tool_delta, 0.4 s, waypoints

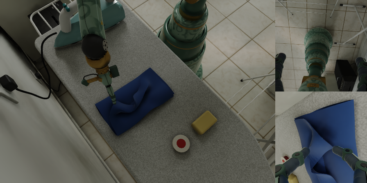R -73 604 205, 21 81 -55, -35 58 73, 28, tips 0 -19 96, 0 19 97. L 467 389 416, 0 100 0, -77 0 -63, 83, tips 0 50 96, 0 -49 97. Camera 1533, 1 94 35, 100 -1 0

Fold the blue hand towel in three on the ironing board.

R511496521501490486499t500500500i500500500 L500500500500500500500
